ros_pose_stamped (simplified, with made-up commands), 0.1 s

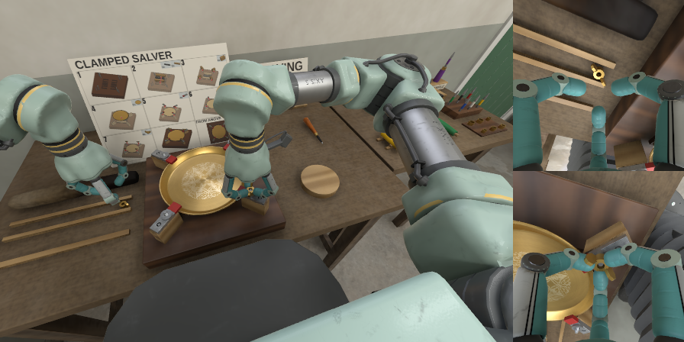R 372 -87 896, 1 1 -100, -97 25 -1, 12, tips 0 -13 132, 18 5 132, -7 7 133. L 492 227 864, 0 -1 -100, 79 -62 1, 34, tips 0 25 133, 21 -12 133, -22 -12 133. Base. Head -17 49. Camera 102 -21 1289, 62 -20 -76, -30 -95 0
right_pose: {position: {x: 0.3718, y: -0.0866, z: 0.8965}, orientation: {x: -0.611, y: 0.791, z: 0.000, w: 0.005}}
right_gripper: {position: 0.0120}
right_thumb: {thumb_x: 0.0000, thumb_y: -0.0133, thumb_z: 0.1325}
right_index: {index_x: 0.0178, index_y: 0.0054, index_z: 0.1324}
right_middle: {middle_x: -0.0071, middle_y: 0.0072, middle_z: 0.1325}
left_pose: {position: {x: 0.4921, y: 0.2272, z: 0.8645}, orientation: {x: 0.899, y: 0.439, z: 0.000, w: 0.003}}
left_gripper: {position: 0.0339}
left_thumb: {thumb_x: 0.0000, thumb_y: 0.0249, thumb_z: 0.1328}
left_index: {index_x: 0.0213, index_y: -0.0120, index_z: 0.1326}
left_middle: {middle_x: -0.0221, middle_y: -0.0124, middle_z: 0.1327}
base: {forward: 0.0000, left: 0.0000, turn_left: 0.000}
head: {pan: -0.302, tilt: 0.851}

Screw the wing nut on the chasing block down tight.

right_pose: {position: {x: 0.3679, y: -0.0893, z: 0.8972}, orientation: {x: -0.370, y: 0.929, z: 0.002, w: 0.001}}
right_gripper: {position: 0.0000}
right_thumb: {thumb_x: 0.0000, thumb_y: 0.0012, thumb_z: 0.1209}
right_index: {index_x: -0.0072, index_y: -0.0005, index_z: 0.1134}
right_middle: {middle_x: 0.0099, middle_y: -0.0078, middle_z: 0.1125}
left_pose: {position: {x: 0.4914, y: 0.2268, z: 0.8651}, orientation: {x: 0.899, y: 0.439, z: 0.000, w: 0.003}}
left_thumb: {thumb_x: 0.0000, thumb_y: 0.0246, thumb_z: 0.1328}
left_index: {index_x: 0.0210, index_y: -0.0118, index_z: 0.1325}
left_middle: {middle_x: -0.0228, middle_y: -0.0127, middle_z: 0.1327}
base: {forward: -0.0002, left: -0.0002, turn_left: -0.001}
head: {pan: -0.300, tilt: 0.851}
